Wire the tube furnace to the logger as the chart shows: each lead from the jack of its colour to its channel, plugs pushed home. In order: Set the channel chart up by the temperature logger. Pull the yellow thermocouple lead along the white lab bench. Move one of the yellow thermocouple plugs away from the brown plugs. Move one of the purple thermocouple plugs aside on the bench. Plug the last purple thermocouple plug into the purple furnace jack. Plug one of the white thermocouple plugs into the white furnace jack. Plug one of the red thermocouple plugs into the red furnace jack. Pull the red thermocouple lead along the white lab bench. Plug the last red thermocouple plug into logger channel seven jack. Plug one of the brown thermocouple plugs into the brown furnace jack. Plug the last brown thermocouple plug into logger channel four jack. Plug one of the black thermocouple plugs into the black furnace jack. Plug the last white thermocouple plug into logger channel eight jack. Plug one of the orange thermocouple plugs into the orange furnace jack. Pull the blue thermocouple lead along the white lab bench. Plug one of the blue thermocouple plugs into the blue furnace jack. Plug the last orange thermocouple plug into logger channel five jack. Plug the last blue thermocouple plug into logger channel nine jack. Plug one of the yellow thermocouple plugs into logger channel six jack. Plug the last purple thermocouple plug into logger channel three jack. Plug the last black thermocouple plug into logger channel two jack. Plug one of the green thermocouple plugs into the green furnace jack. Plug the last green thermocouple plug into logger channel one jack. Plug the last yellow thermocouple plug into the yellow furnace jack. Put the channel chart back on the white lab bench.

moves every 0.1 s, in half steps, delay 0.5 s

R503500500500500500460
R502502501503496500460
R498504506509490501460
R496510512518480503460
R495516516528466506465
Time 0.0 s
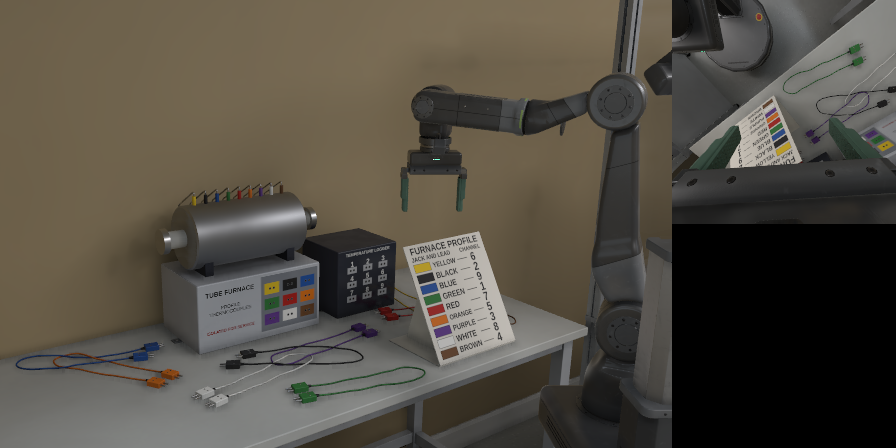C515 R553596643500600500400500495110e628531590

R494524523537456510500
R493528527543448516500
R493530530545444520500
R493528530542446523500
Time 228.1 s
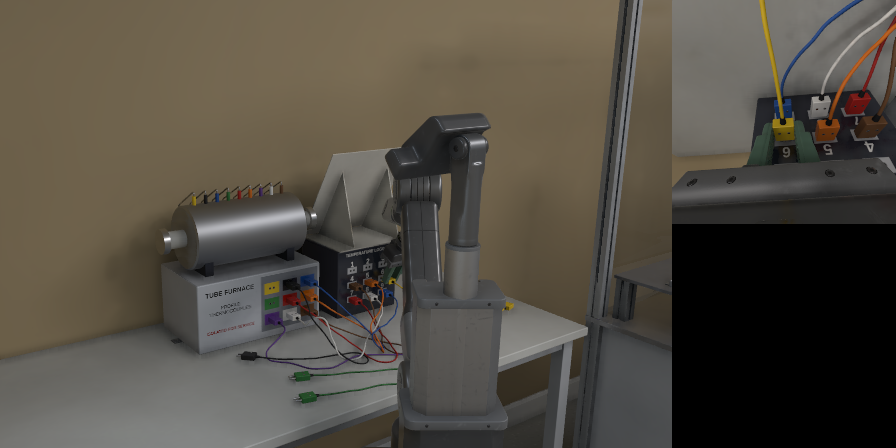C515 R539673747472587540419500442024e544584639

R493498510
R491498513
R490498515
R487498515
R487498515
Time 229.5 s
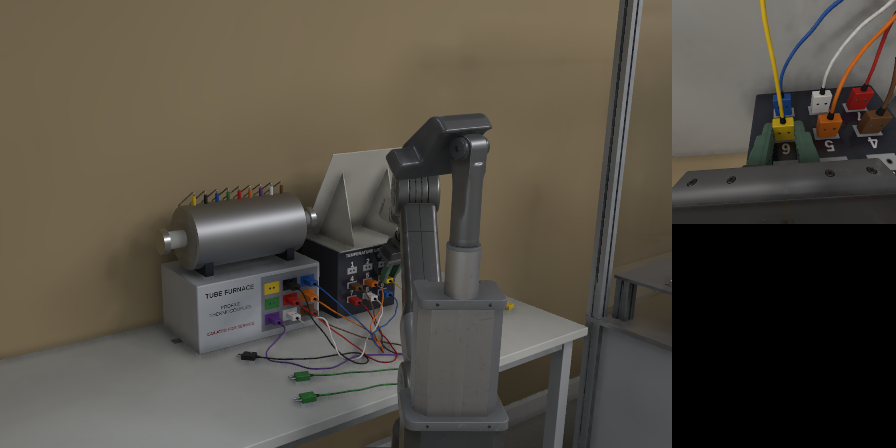C515 R538673749472588539419500442024e543586641

hold
hold
hold
R500498497500500500515
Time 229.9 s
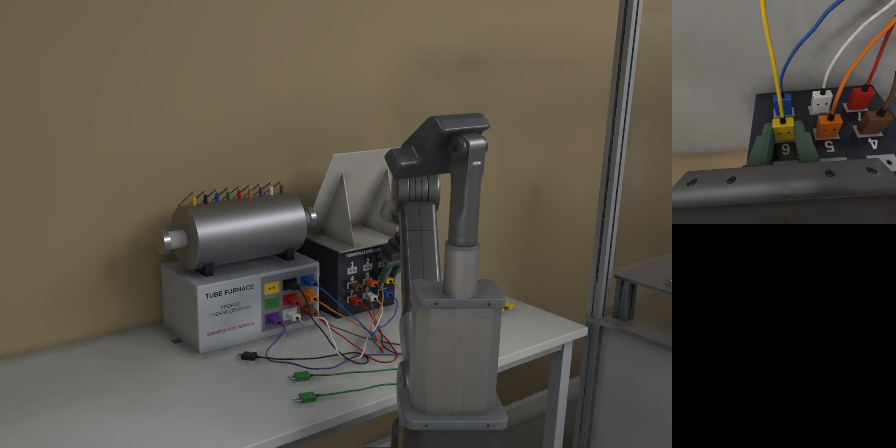C515 R538673749471587541418501442024e543585640

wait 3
R501496498
R505490494
R508478489500502500500
R514458478500508500500
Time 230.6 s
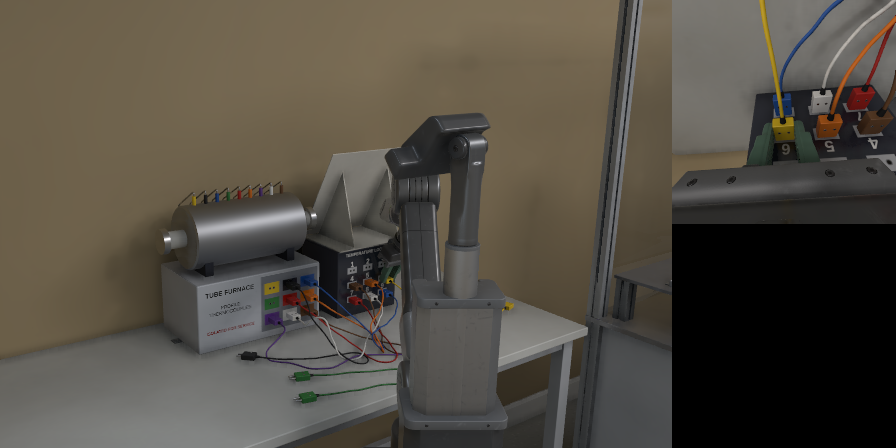C515 R538673749471587541418501442039e543585640

R517438466500514500500
R526432440500532500500
R534438416500550500500
R533458406500562500500
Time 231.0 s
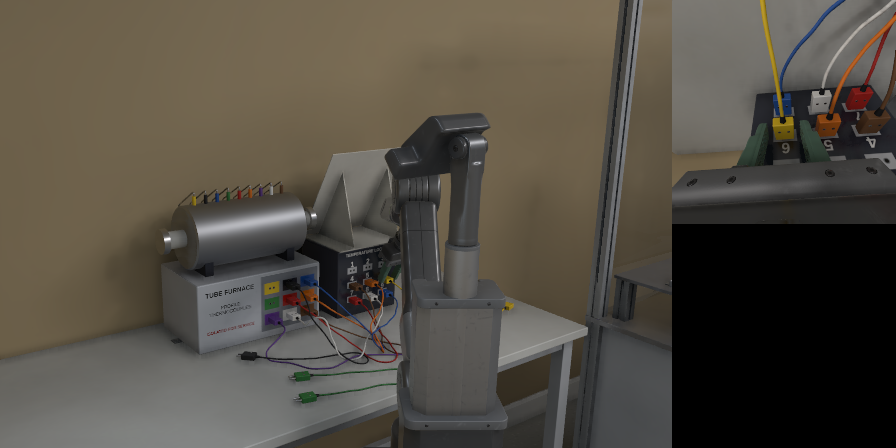C515 R539671748472587541418500443039e543584639

R530480411500566500500
R525500417500566500500
R523510420500564500500
R521512419498564499500
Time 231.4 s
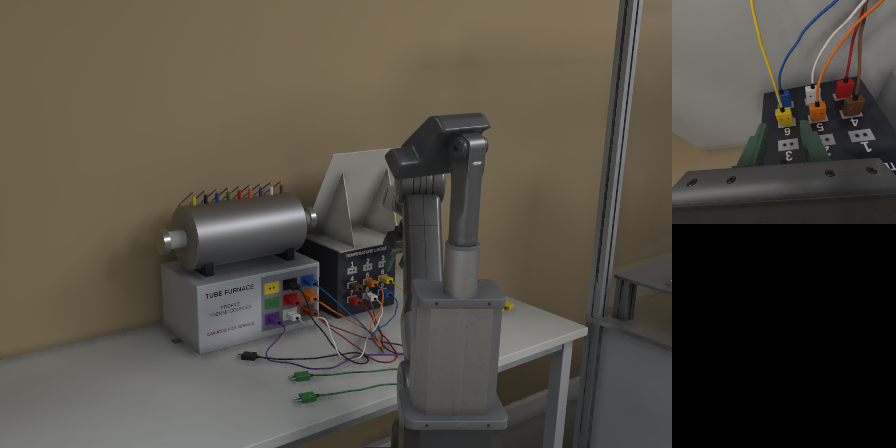C515 R544658736481586547407500462039e543574623

R522512418498566499500
R519512415500568500500
R519512415500570500500
R519514415500572500500
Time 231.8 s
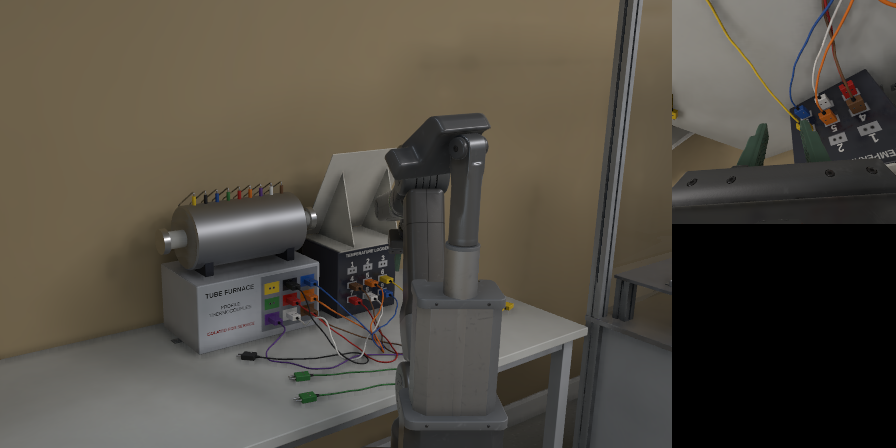C515 R550657718505586550400500509039e541566606

R520520414500572500500
R523526413502572501500
R525534414500574500500
R526548423499570502500
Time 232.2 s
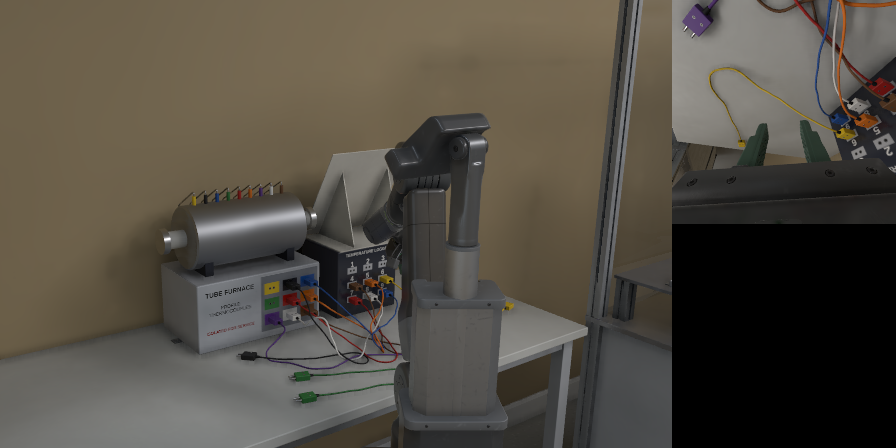C515 R554660701528587542417500555039e540564597

R530562435499562502500
R529568457500548500500
R522566476500532500500
R514550491500516500500
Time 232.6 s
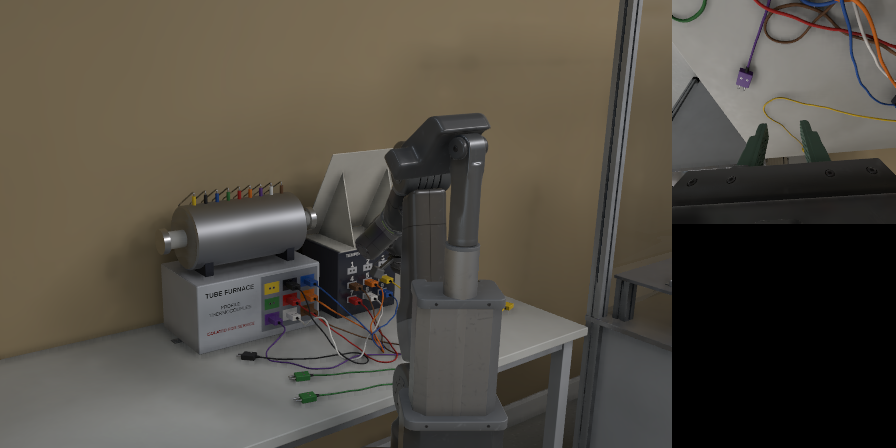C515 R559665682545586522456500590039e540563594

R510530497500508500500
R504512498
hold
hold
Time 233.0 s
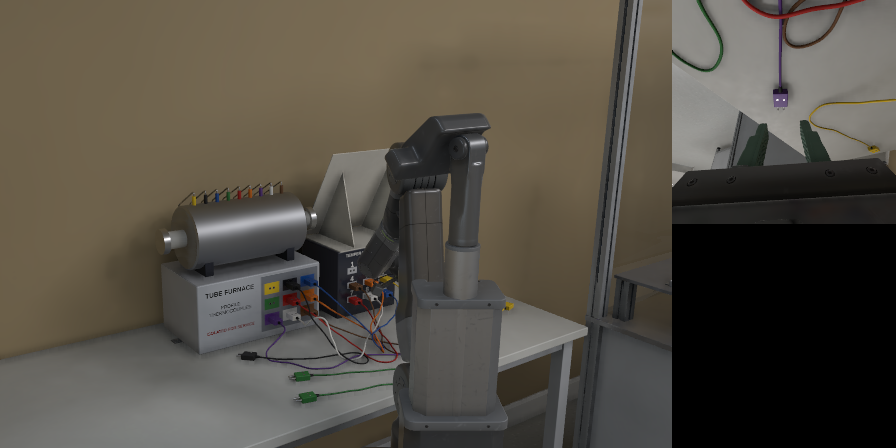C515 R565679673550587505490500600039e538566603

R503506500
R504514501
R507528500499498502500
R509538501
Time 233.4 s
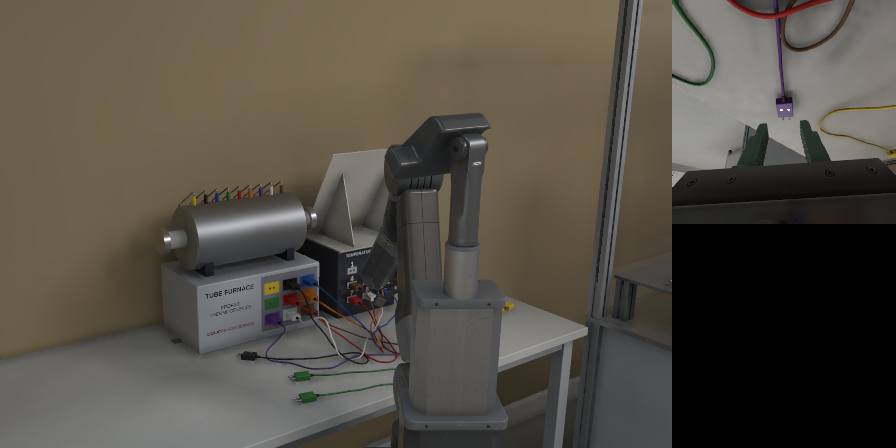C515 R566683672550586503494500600039e538567607

R512538504
R510534503
R506524502
R503516500
R501508498
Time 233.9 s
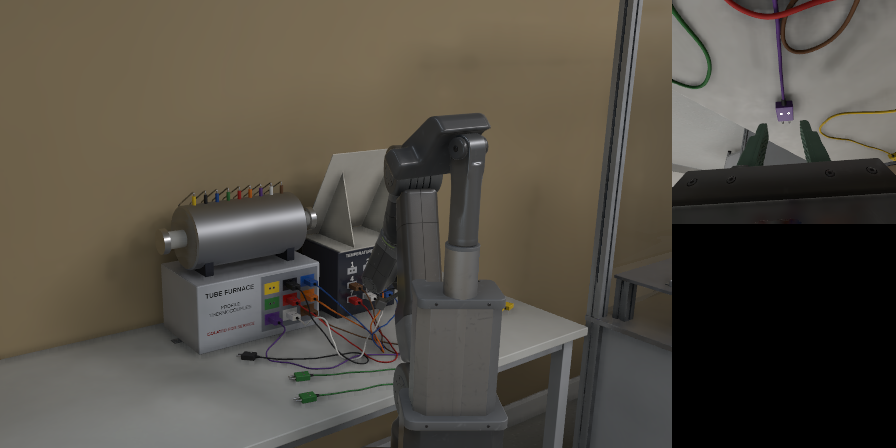C515 R567687673550587503493500600039e537569611

R501502498
hold
R501498498500500500461
hold
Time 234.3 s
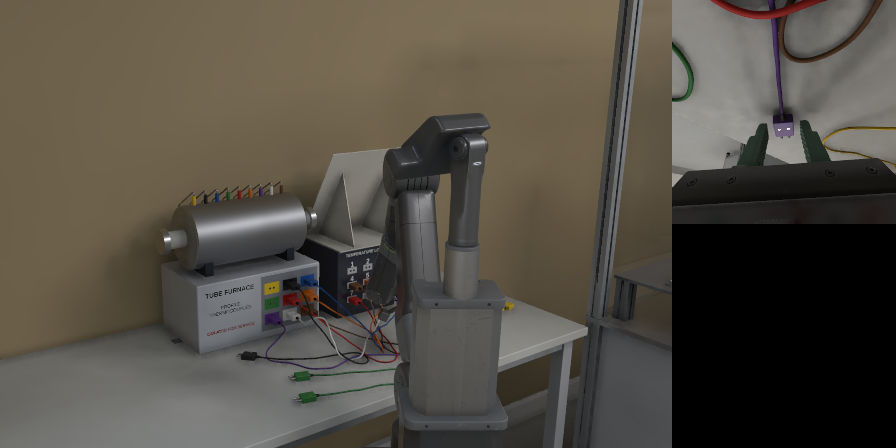C515 R569694674549587503493500600039e537571616

hold
hold
hold
hold
hold
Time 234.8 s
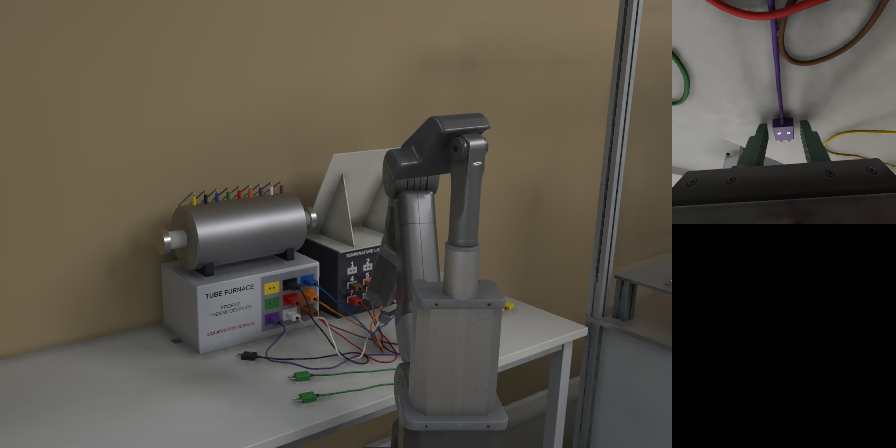C515 R569694673550587503493500600039e537571617

hold
R497486498500498500500
R491468499500496500500
R484440501500494500500
R478418506500488500500
R472400522500470500500
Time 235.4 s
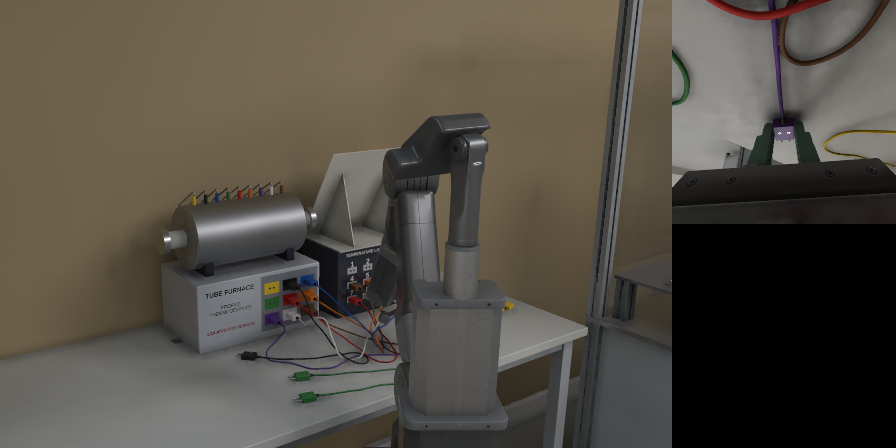C515 R569695673550587503493500600024e537571617

R468394541500450500500
R470408559500436500500
R475432573500428500500
R480456579500426500500
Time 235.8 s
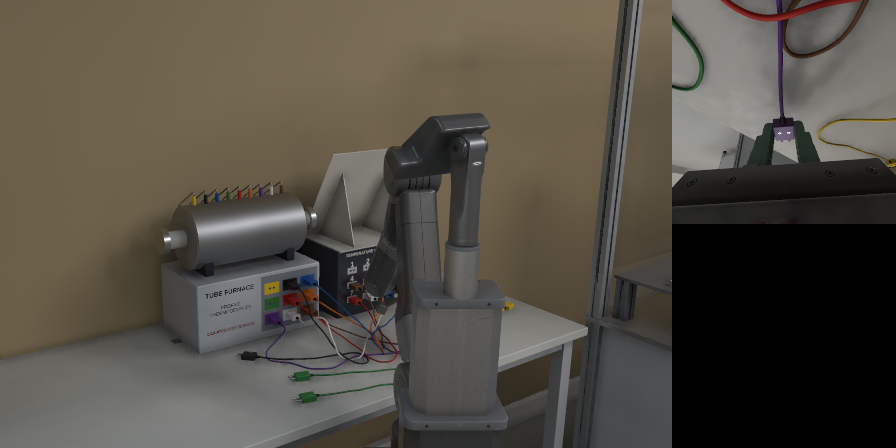C515 R566683674549587506488500599024e538567607

R483470579502424501500
R484476577502424501500
R487478577503426500500
R488480575501430498500
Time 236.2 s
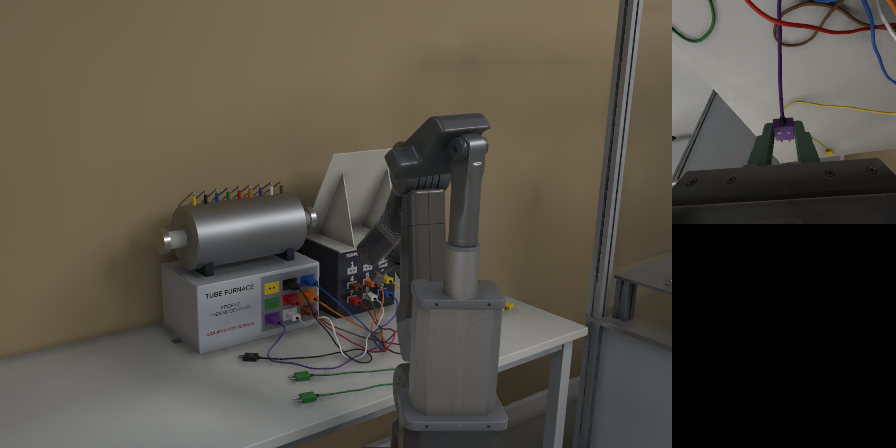C515 R559664686542587526447501585024e540563595

R490480572500432500500
R487484569500434500500
R484488570500434500500
R481494575500432500500
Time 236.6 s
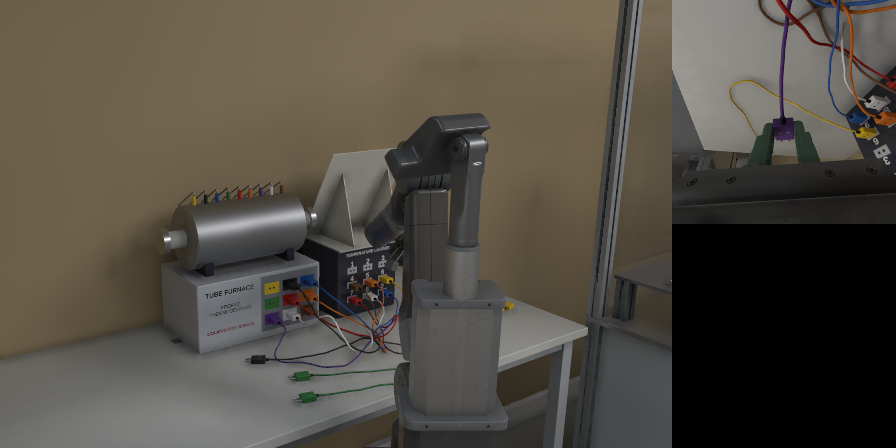C515 R556659703522587544410500544024e541564596

R478498578500430500500
R476510578501432498500
R471522575503438500500
R468530565502458501500
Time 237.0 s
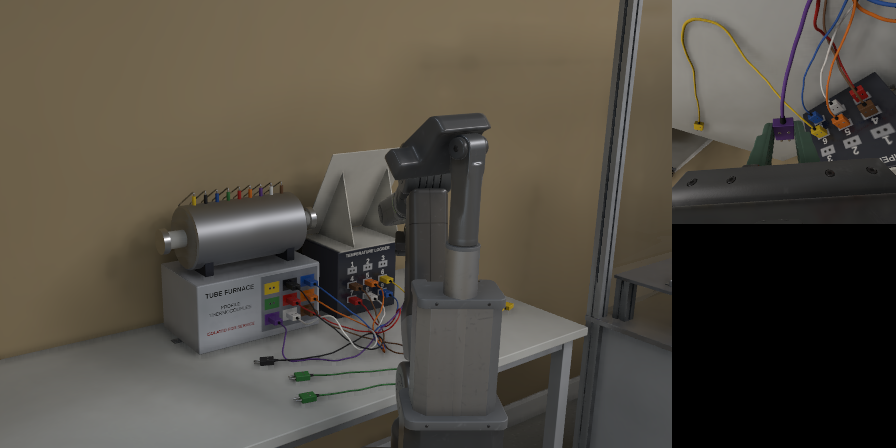C515 R553656718499587549400500497024e543566606

R469530554500478500500
R474518536500490500500
R483506520
R491498509
